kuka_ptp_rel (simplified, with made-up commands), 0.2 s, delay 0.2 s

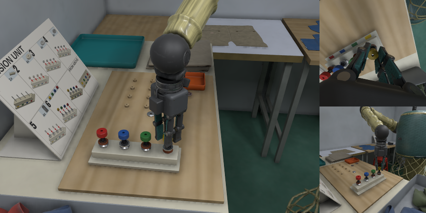R joints 109 -5 65 91 -69 -65 22, 621 295 909, 0 0 -100, -90 43 0, 24. Torso joints 630. Base. Camera 374 843 1426, 36 -73 -58, -90 -44 0

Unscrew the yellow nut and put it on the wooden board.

PTP_REL {A1 -1.52, A2 0.58, A3 1.65, A4 -0.04, A5 -1.83, A6 -1.75, A7 -21.67}
GRIP(18.5)
